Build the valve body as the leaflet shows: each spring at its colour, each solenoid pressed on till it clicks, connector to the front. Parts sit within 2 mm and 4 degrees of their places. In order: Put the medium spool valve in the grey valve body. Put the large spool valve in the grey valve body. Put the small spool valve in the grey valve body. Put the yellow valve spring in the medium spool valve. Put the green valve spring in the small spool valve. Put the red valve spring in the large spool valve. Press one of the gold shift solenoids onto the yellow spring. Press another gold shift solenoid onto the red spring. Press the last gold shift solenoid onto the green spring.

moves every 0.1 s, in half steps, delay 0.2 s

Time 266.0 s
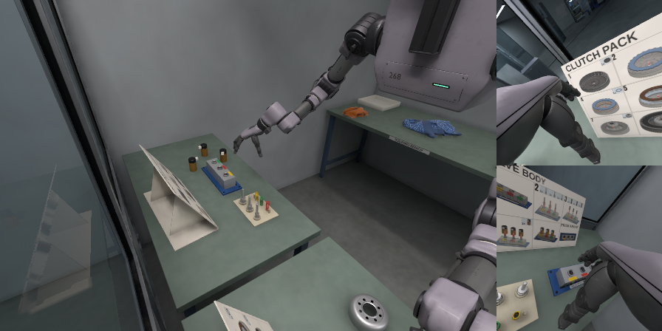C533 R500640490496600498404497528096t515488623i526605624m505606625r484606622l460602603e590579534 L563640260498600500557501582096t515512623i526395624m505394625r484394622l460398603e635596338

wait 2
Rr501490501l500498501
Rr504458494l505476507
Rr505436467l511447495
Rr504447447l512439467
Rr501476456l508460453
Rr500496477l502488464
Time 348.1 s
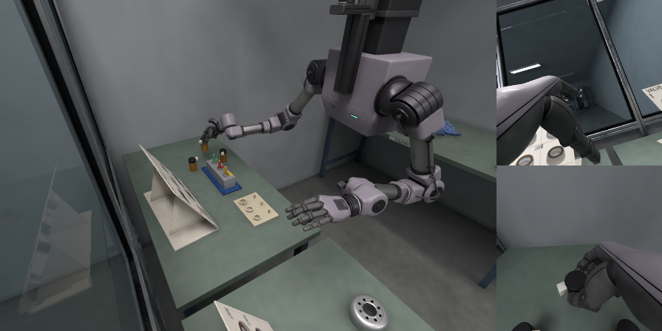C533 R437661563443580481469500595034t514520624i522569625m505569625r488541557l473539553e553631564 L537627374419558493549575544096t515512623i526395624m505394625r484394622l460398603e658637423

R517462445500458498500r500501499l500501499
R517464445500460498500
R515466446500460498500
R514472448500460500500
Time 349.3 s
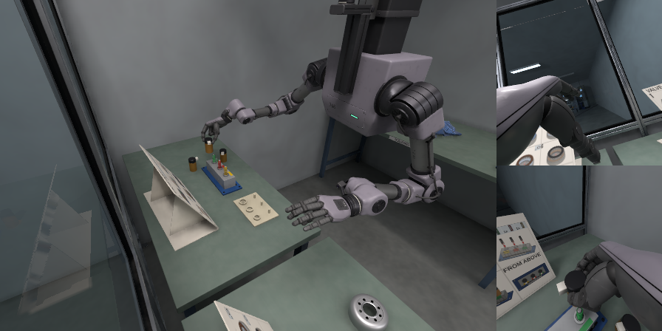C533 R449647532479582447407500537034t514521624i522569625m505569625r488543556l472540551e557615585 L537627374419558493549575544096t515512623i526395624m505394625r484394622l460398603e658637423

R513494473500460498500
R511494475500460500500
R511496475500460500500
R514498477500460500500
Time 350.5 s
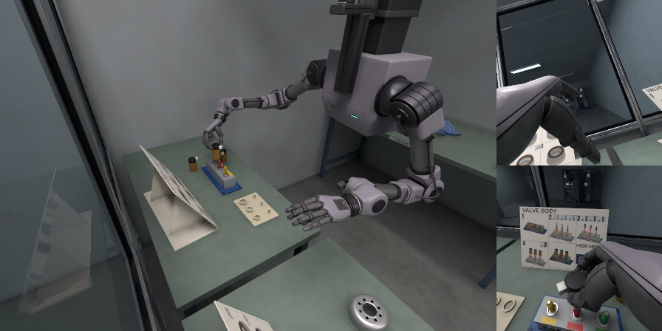C533 R461647515529583452414500449034t514521624i522569625m505569625r488543556l472540551e544611582 L537627374419558493549575544096t515512623i526395624m505394625r484394622l460398603e658637424

R516498478502462500500
R514498481502460500500
R514498481500460500500
R514498481500460500500
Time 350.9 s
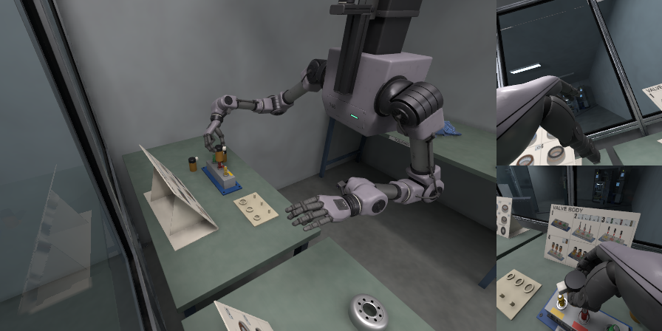C533 R465647511540584463432500427034t514521624i522569625m505569625r488543556l472540551e538616574 L537627374419558493549575544096t515512623i526395624m505394625r484394622l460398603e658637424

R514500481500460500500
R514500481500462502500
R514500481500462502500
R514500481502462500500
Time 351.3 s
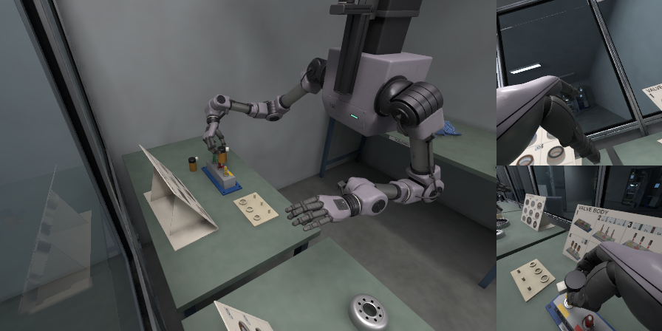C533 R468647508548584474452500412034t514521624i522569625m505569625r488543556l472540551e532620563 L537627374419558493549575544096t515512623i526395624m505394625r484394622l460398603e658637424

R511500483502468500500
R507502486500474500500
R507508492500482500500
R503510495500490500500
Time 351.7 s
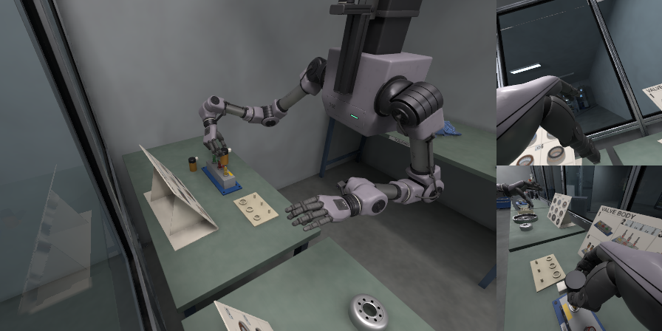C533 R471648504552584486475500403034t514521624i522569625m505569625r488543556l472540551e527622553 L537627374419558493549575544096t515512623i526395624m505394625r484394622l460398603e658637424

R502506498
R500502498502498500500
hold
R498498500500500500500
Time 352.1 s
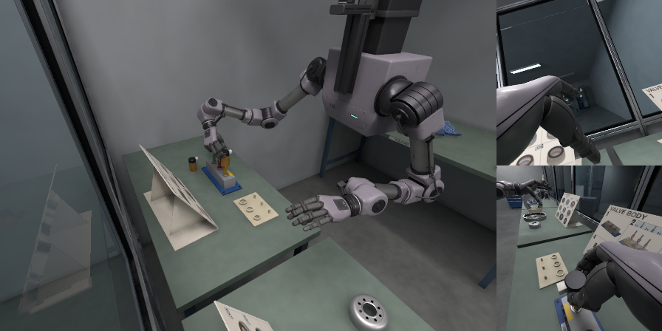C533 R471650504553584489479500402033t514521624i522569625m505569625r488543556l472540551e526623550 L537627374419558493549575544096t515512623i526395624m505394625r484394622l460398603e658637423

hold
R498500502
R498508500499498496500
R498516500496496493500
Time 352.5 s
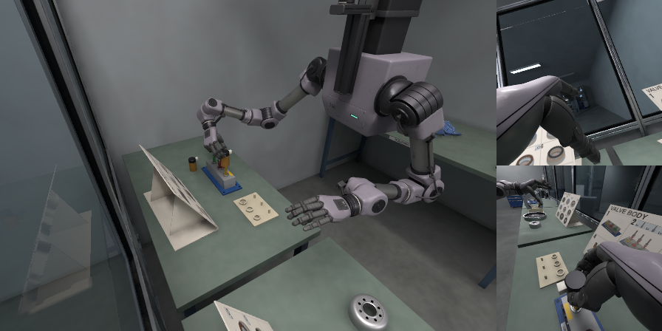C533 R471650504553584489479500402033t514521624i522569625m505569625r488543556l472540551e526623550 L537627374419558493549575544096t515512623i526395624m505394625r484394622l460398603e658637423

R498524498497496495500
R498532498
R500536498
R500534500
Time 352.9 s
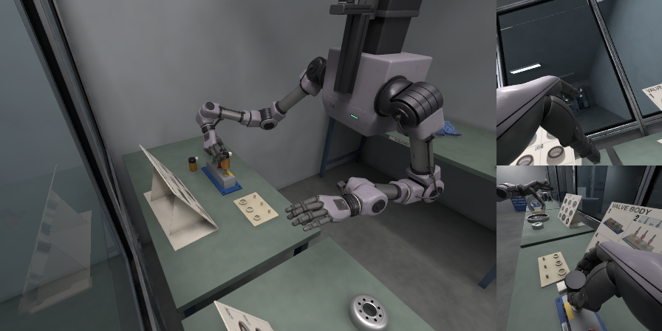C533 R471655504556582489482499402033t514521624i522569625m505569625r488543556l472540551e525623546 L537627374419558493549575544096t515512623i526395624m505394625r484394622l460398603e658637423

R498528502
R498522500
R500512500t505529492
hold
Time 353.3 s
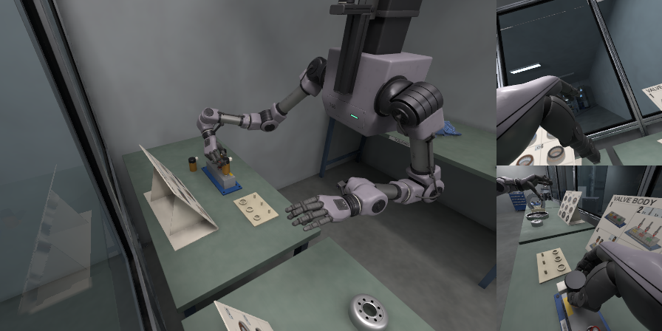C533 R471661504556582489482499402033t514521624i522569625m505569625r488543556l472540551e525625544 L537627374419558493549575544096t515512623i526395624m505394625r484394622l460398603e658637423

hold
hold
hold
R498502500500496500500
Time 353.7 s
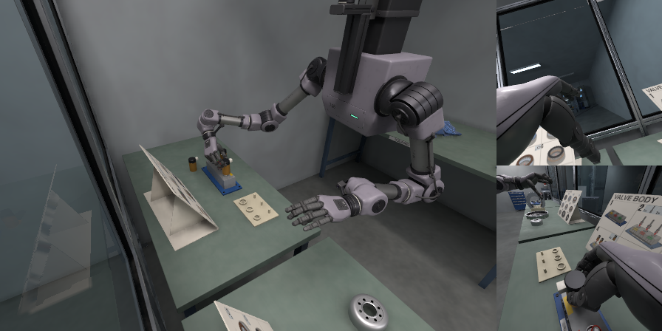C533 R471662504556582489482499402033t516521624i523570625m505568625r488543556l472540551e526625544 L537627374419558493549575544096t515512623i526395624m505394625r484394622l460398603e658637423

R496506501500494500500
R496508499
R498508500
R500508500
R500508500
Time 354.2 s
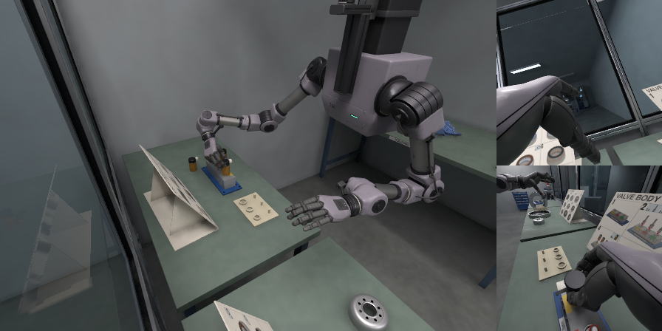C533 R471664504556582490484499401033t516521624i523570625m505568625r488543556l472540551e525625542 L537627374419558493549575544096t515512623i526395624m505394625r484394622l460398603e658637423

R500510500
R500510500t502529492
R500510502
R500512502
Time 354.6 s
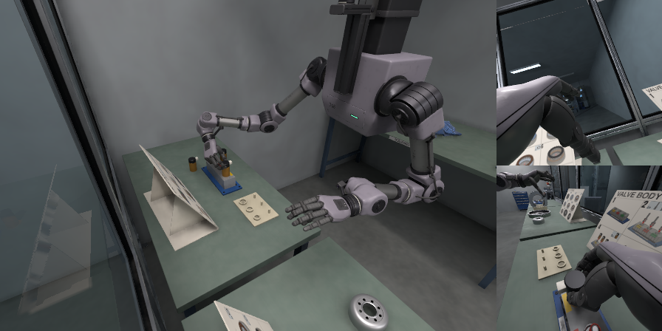C533 R471665504556582490484499401033t516521624i523570625m505568625r488543556l472540551e524625542 L537627374418557493549575544096t515512623i526395624m505394625r484394622l460398603e658637423

R500498500500500500500
hold
hold
hold
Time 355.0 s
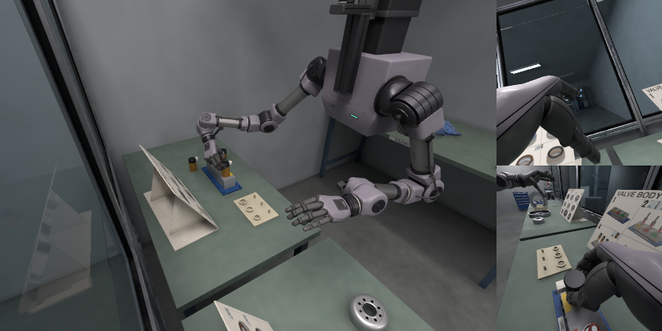C533 R471665504556582490485499401033t516521624i523570625m505568625r488543556l472540551e524625542 L537628374419558493549575544096t515512623i526395624m505394625r484394622l460398603e658637423

hold
hold
R500498502
R500496502
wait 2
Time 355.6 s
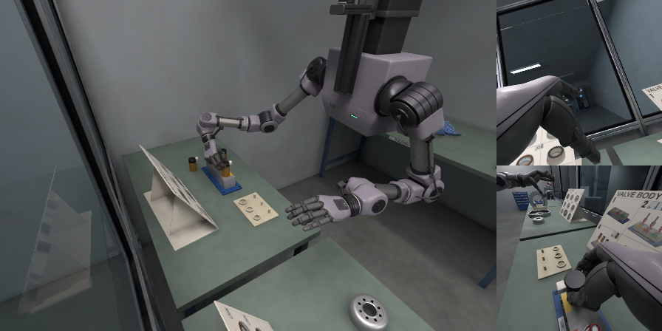C533 R471665504556582490484499401033t515521624i523570625m505569625r488543556l472540551e525625542 L537627374419558493549575544096t515512623i526395624m505394625r484394622l460398603e658637423

Rt501528492
hold
hold
R500500502
R500502502
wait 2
R502504502t500515497i500493499m500493498
R502506502t499500500i500499500m500499500
Rt500499500i500501500m500501500
hold
Rt500499500i500501500m500501500
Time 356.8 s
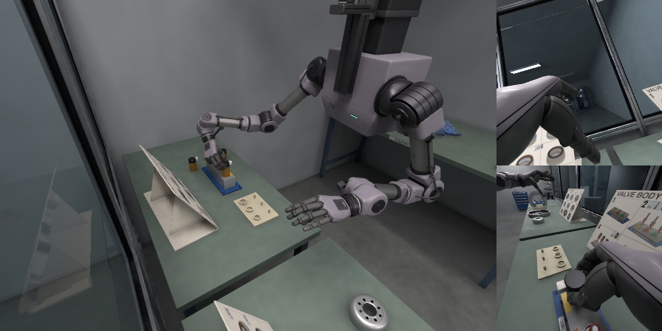C533 R471665504556582490484499401036t515520625i523571625m505570625r488543556l472540551e525625542 L536627374418557493549575544096t515512623i526395624m505394625r484394622l460398603e658637423

hold
Rt500495500i500504500m500505500r500500501
R500498500t500494500i501509500m500510500r500498505l500499504
R496480501t500492500i501512500m500514500r500499505l501498505
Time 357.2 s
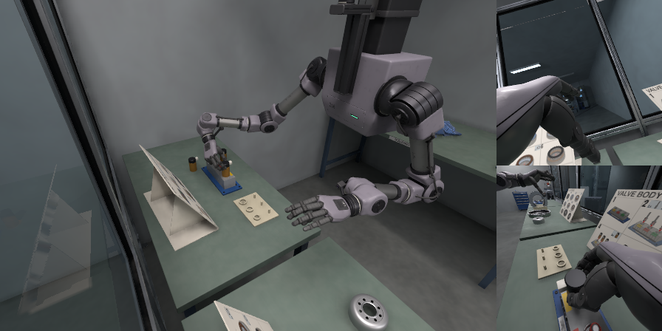C533 R471666504556582490484499401040t515518625i523573625m505572625r488543556l472540551e525625542 L537627374419558493549575544096t515512623i526395624m505394625r484394622l460398603e658637423

R488462502500502500500t500493500i501510500r500499505l501498506
R480462512500514500500i500505500r500499505l500499504
R474470524500526498500m500501500r500499505l500499503
R474484532499534496500
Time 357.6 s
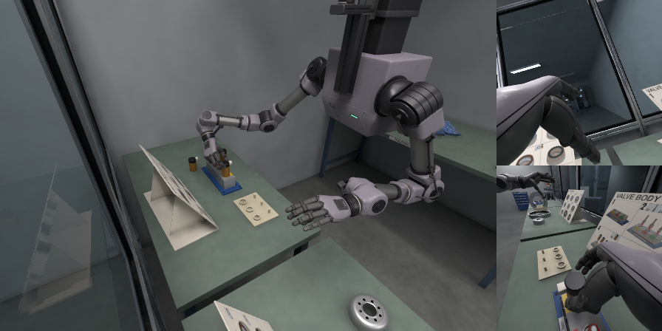C533 R469661504556582489483499401060t515510625i524585626m505585625r488541561l473538557e524623544 L537627374418557493549575544096t515512623i526395624m505394625r484394622l460398603e658637423

R474494530499538496500
R476500530497538496500r500500501l500500501
R476502534497538496500
R474500534497538496500
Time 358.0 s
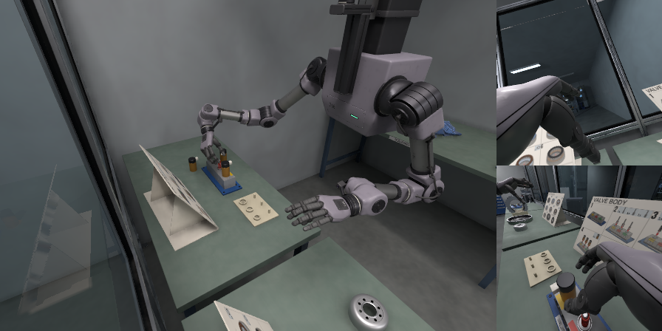C533 R464658510554581475459499409062t515508625i524585626m505585625r489540565l473537559e526621555 L537627374418557493549575544096t515512623i526395624m505394625r484394622l460398603e658637423

R472500532497538496500
R474502532497540496500
R478502533498538498500
R478502533498538498500
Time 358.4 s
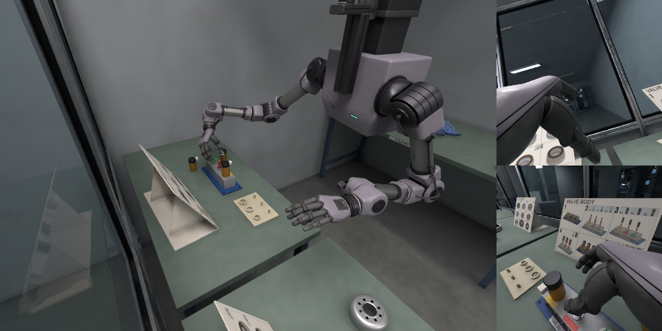C533 R458658516547579460436499424062t515508625i524585626m505585625r489540566l473537559e531619564 L537627374418558493549575544096t515512623i526395624m505394625r484394622l460398603e658637423

R476502532495538497500
R474502530495538497500
R474500532496538499500
R476500532496538499500
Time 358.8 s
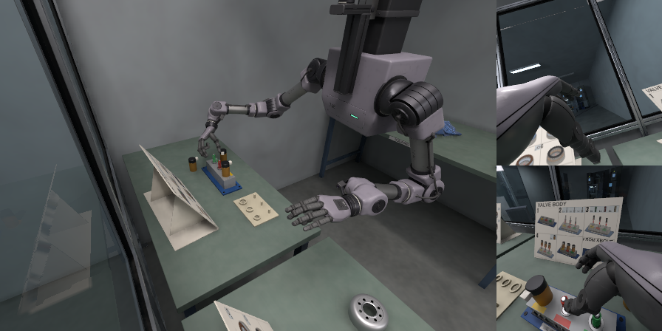C533 R453658523535576446417499445062t515508625i524585626m505585625r489540566l473537559e536616572 L537627374418558493549575544096t515512623i526395624m505394625r484394622l460398603e658637423

R478502533496540499500
R480504531496538499500
R478506531498538498500
R477506529496538501500
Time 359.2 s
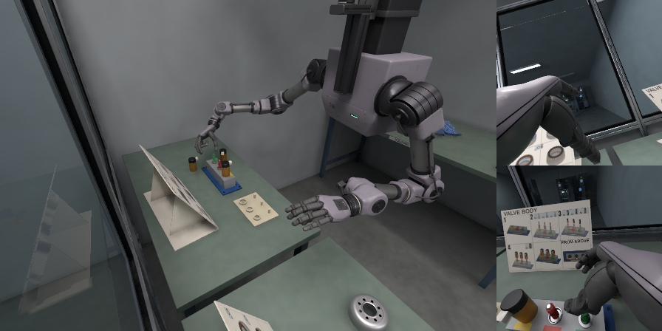C533 R446658530517574435404499473062t515508625i524585626m505585625r489540566l473537559e542613579 L537627374418558493549575544096t515512623i526395624m505394625r484394622l460398603e658637423

R477508529496538501500
R479512529496538501500
R479514525496538501500
R477516527496538501500
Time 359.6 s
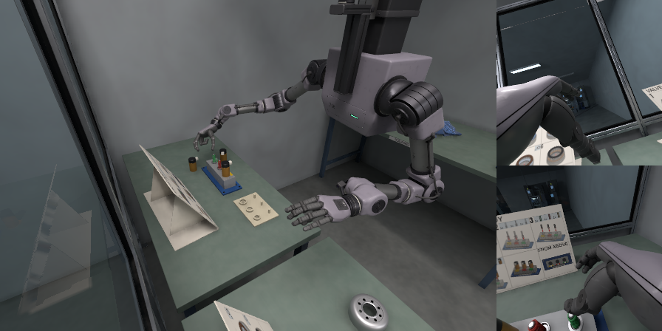C533 R442660536501572431400499497062t515508625i524585626m505585625r489540566l473537559e546613582 L537627374419558493549575544096t515512623i526395624m505394625r484394622l460398603e658637423

R477520529496538501500
R477524529496540501500
R479528527496538501500
R479528527496538501500
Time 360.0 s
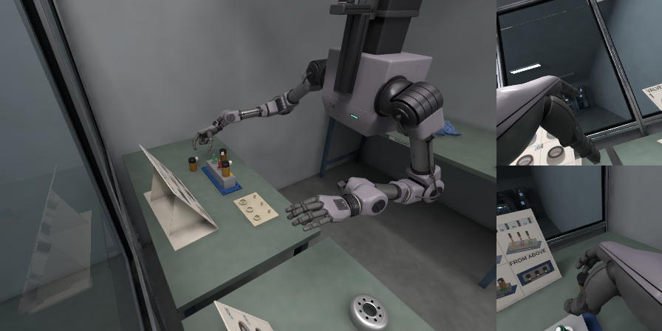C533 R436663542482570431403499525062t515508625i524585626m505585625r489540566l473537559e550619578 L537627374419558493549575544096t515512623i526395624m505394625r484394622l460398603e658637423

R479526525496536503500
R481524518496532503500
R484524513498526502500
R489524508500516500500
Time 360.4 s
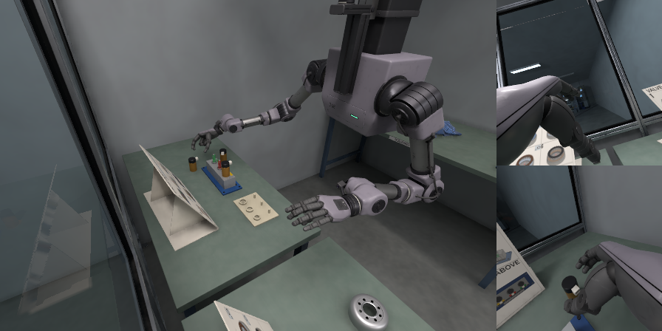C533 R431668548463568436413499549062t515508625i524585626m505585625r489540566l473537559e552626571 L537627374419558493549575544096t515512623i526395624m505394625r484394622l460398603e658637423

R493524506500510500500
R496516503
hold
hold
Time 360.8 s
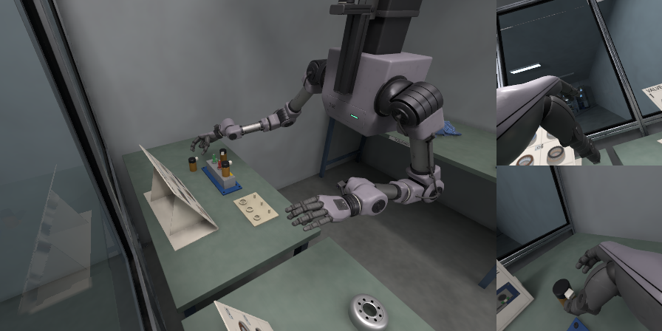C533 R429673549456567440419500558062t515508625i524585626m505585625r489540566l473537559e551629566 L537627374418557493549575544096t515512623i526395624m505394625r484394622l460398603e658637423

hold
R494510489t500503500i500497500m500496500
R487518478i500499500m500498500
R484522471t501512499i500494500m500494499r500500498l500500498
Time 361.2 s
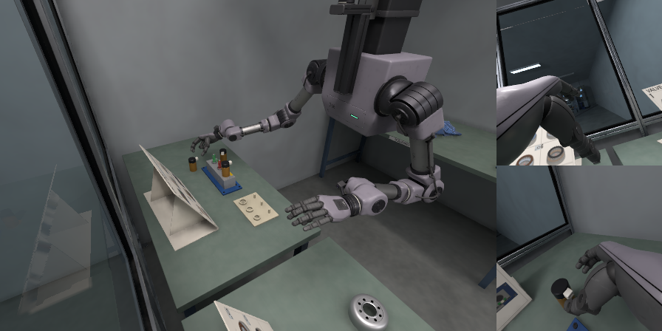C533 R429674549456567440419499559061t515509625i524585626m505585625r489540566l473537559e551629565 L537627374419558493549575544096t515512623i526395624m505394625r484394622l460398603e658637423

R482524473500500498500t500501500i500498500m500498500r500499500l500501500
R482524473t500505500i500497500m500496500r500499500l500501500
R482522473t499496500i500501500m500501500r500500501l500500501
R486518480m500501500
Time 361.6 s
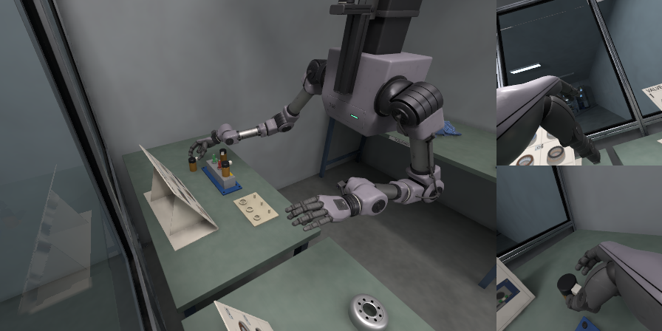C533 R425679543457567440419500558051t515514624i524581626m505580625r489540566l473538559e546632557 L537627374419558493549575544096t515512623i526395624m505394625r484394622l460398603e658637424

R491514488
R497506495t500499500
hold
R500500500
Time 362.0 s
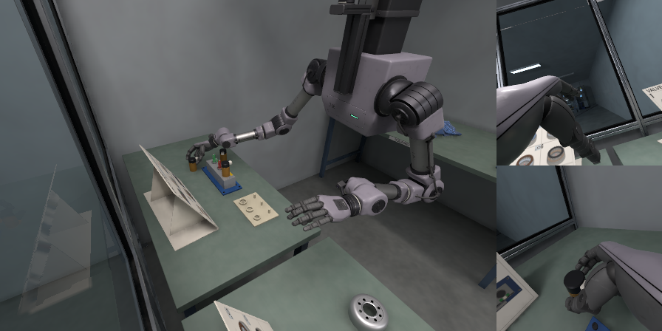C533 R423682540457567440419500558054t515512624i524582626m505581625r489540566l473538559e544633552 L537627374418557493549575544096t515512623i526395624m505394625r484394622l460398603e658637423

hold
Rt500502500i500498500m500498500
R498500502t500505500i500495500m500495500
Rt500505500
R498500502t500505500i500495500m500495500
Rt500504500i499495500m500495500
Rt500504500i499494500m500495500
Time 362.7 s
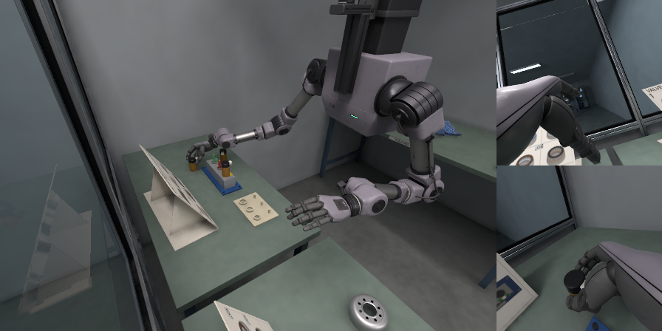C533 R422682540457567440419500559045t515516624i523577626m505577625r489540566l473538559e543633552 L537627374419558493549575544096t515512623i526395624m505394625r484394622l460398603e658637423

Rt500504500i499494500m500495500
Rt500499500i499494500m500495500
Rt500504499i500497499m500498499
Rt501516497i499493498m500494498r500500498l500500498
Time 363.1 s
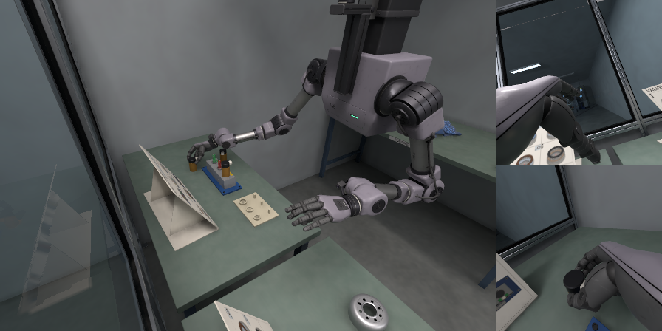C533 R422682540457567440419500559038t515519625i523572626m505572625r489540566l473538559e543633552 L537627374419558493549575544096t515512623i526395624m505394625r484394622l460398603e658637423

Rt503528493i499489497m500490496r500500497
R500500500t503529492i499486497m500488496l500500497
Rt503529491i499484496m500486495r500500497
R500496500t503528492r500500497l500500498
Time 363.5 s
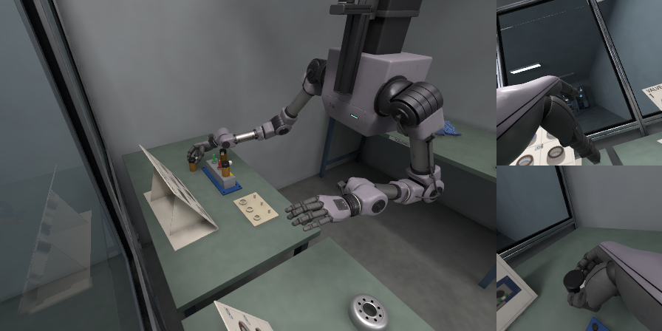C533 R422682540457567440419500559034t515521624i523571625m505571625r489540564l473538558e543633552 L537627374419558493549575544096t515512623i526395624m505394625r484394622l460398603e658637423

R500478500l500500498
R505454497r500500497l500500498
R528432486
R554420474502498500500t504529491r500501497l500501498
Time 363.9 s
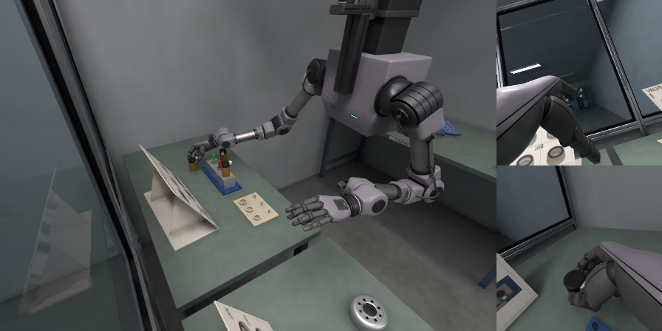C533 R423679540457567440419500559034t514521624i523570625m505570625r489540561l473538555e545633554 L537627374419558493549575544096t515512623i526395624m505394625r484394622l460398603e658637423

R573418467504498497500
R576418464504498497500
R574420464504498497500r500501498l500501498
R576420464504498497500
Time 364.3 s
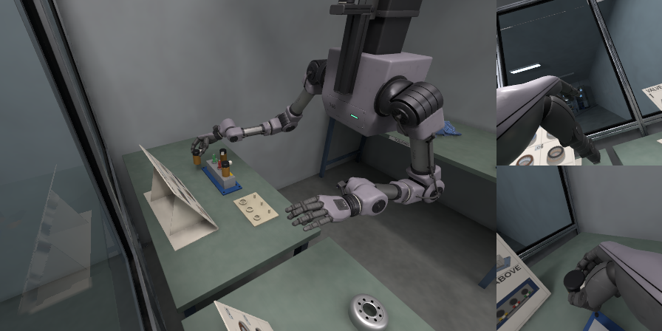C533 R434663535458569441419500559034t514521624i523570625m505570625r488541557l473539553e557632565 L537627374419558493549575544096t515512623i526395624m505394625r484394622l460398603e658637423

R580432461504498497500
R579450459504496497500
R573478460503496495500
R561502467
